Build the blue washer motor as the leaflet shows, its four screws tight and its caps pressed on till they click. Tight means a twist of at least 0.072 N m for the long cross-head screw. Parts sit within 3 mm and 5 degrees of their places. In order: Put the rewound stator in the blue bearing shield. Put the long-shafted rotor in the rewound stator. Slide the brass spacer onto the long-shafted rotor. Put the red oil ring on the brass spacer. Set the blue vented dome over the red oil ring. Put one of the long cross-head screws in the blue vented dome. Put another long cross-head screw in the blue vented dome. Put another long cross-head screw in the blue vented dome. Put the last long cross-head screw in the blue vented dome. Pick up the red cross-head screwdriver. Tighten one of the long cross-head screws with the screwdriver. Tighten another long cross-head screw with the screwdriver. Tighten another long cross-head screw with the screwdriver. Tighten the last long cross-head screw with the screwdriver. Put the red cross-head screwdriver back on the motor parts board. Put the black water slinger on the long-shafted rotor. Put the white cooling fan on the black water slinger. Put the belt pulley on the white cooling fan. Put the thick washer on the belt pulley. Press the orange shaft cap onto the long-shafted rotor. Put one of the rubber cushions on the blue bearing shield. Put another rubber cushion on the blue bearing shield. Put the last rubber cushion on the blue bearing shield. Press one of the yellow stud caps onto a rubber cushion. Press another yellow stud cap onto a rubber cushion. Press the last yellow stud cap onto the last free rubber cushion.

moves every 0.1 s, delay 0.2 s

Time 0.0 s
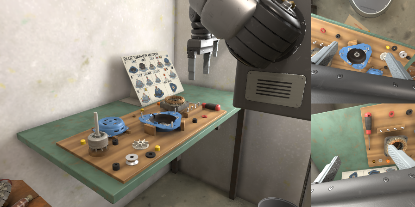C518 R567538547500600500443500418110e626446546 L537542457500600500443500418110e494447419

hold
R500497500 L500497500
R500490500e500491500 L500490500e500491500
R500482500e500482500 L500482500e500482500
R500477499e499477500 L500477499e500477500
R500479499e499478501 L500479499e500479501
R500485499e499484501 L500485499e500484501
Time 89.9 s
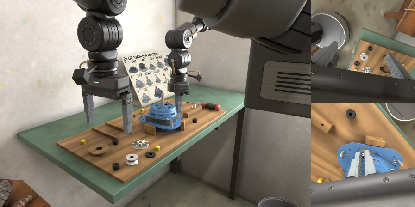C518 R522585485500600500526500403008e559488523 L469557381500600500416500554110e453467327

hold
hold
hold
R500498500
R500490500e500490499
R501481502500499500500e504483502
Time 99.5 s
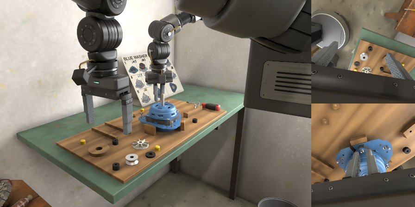C518 R503576498500600500593500536016e554476517 L469557381500600500416500554110e453467327

R535508520500467499500e527498519
R534509520500467500500e530505521
R534510520500466500500e532512522
R534510520500466500500e534512521
R535510519500467500500e533510518
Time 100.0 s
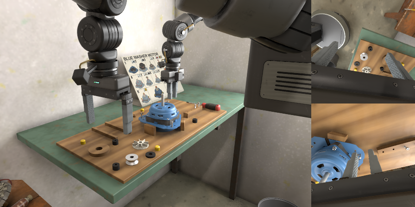C518 R520579508500600500559500581024e568476527 L469557381500600500416500554110e453466327

R535510519500467500500e535512517
R534509519500467500500e533510514
R533509519500468500500e534511513
R530508517500470500500e533512511
R524507514500476500500e527512508
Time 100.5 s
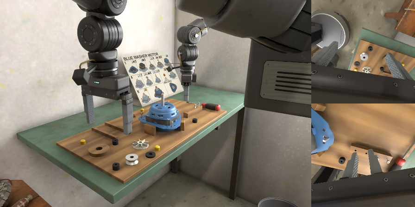C518 R539584519500600500499500600024e586481536 L469557381500600500416500554110e453466327

R516505509500484500500e518508505
R509502505500491500500e511505503
hold
hold
hold
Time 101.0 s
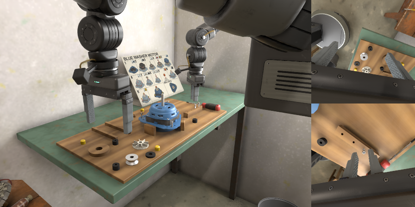C518 R545586523499600500478500598024e595485538 L469557381500600500416500554110e453466327

R500506500
R501513500
R501517500
R500515500
R500510500
hold
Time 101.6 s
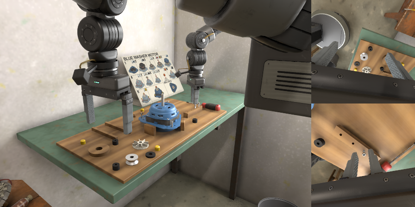C518 R545591523500600500479500598024e594489538 L469557381500600500416500554110e453466327

hold
R500499500500500500493
hold
R500500500
R500500500500500500493
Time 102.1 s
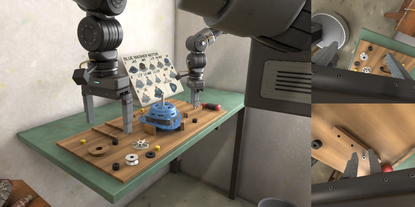C518 R545593523500600500479500598017e594490538 L469557381500600500416500554110e453466327

hold
R500500500500500500497
hold
hold
R500500499500500500497
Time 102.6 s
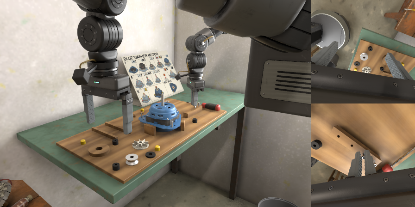C518 R545593523500600500479500598008e594490538 L469557381500600500416500554110e453466327

hold
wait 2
R500494500
R500488500
R500480500
R499476499
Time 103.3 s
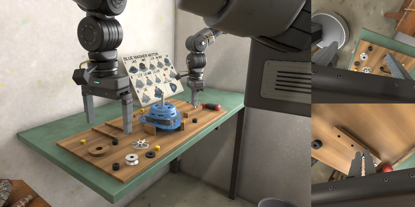C518 R545591523500600500479500598008e594488538 L469557381500600500416500554110e453466327

R489474491
R477474481500499499500
R465475472
R461478468e458483485
R459479466500499500500e457483482
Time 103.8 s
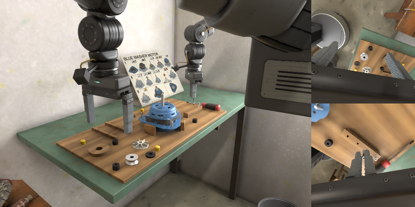C518 R537578516500600500478500598008e587481536 L469557381500600500416500554110e453466327

R459479466
R459479466500499500500
R459479467500499500500
R457481466
R457484465500499500500
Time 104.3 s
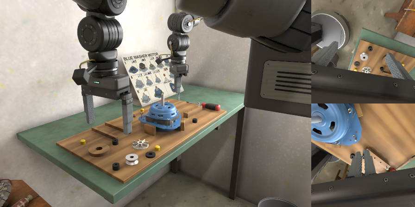C518 R518568501500600500477500597008e565474525 L469557381500600500416500554110e453466327

R457489464
R458495465500499500500
R459504466e462502462
R462511469500499501500
R474516479500499501500
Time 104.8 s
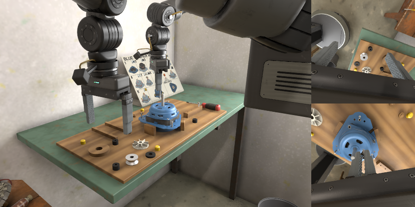C518 R497563483501600500475500597008e545472507 L469557381500600500416500554110e453466327

R488517490
R497515498
R500510501
R501505501
hold
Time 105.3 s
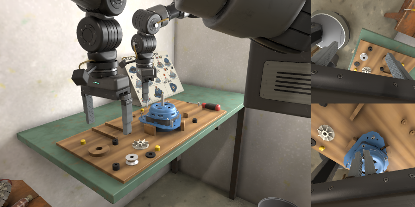C518 R487570475500600500474500597008e538478500 L469557381500600500416500554110e453466327

hold
hold
hold
R500503500
R500506499
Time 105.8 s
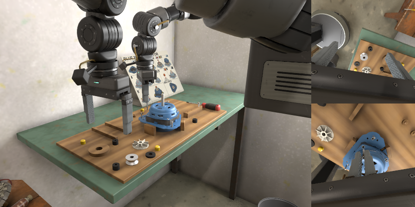C518 R487571475500600500474500597008e538478501 L469557381500600500416500554110e453466327

R501510499
R502512499
R502511499
R501509500
R500506500
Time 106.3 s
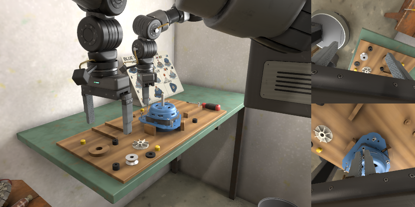C518 R488575475500600500474500597008e538481501 L469557381500600500416500554110e453466327

R500505500
R500503500
R500502500
R500501500
hold
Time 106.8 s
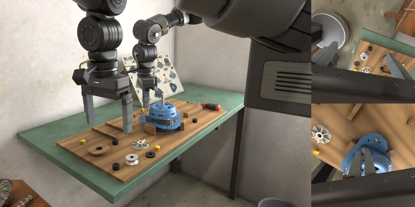C518 R488578475500600500474500597008e537483501 L469557381500600500416500554110e453466327

hold
R500504500
R500510500
R500516500
R500518500
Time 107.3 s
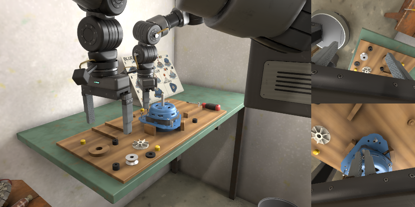C518 R488580475500600500474500597008e537484500 L469557381500600500416500554110e453466327

R500514500
R501509500
hold
hold
R501501499500500500508
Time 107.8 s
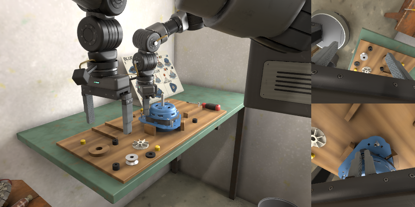C518 R488586475500600500474500597008e537488500 L469557381500600500416500554110e453466327

hold
hold
hold
R500498500
R500491501
R500482501
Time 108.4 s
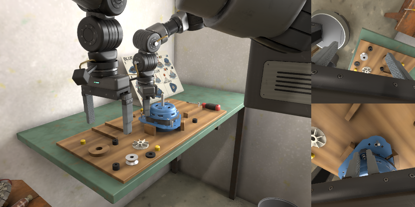C518 R488586475500600500474500597016e537488500 L469557381500600500416500554110e453466327

R503470503500499500500
R508462506500497499508
R516457513500494500500
R525460520500491500500
R532470527500488500500
